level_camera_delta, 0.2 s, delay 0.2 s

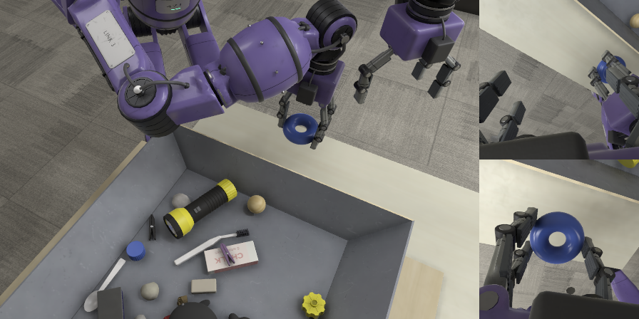R 139 608 568, -7 100 -2, -91 -6 42, 73. L 289 477 530, 0 100 0, -96 0 -30, 128. Camera 756, 0 79 61, 100 -1 0

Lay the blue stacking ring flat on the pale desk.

R519573542496509499489 L500500500500500500500
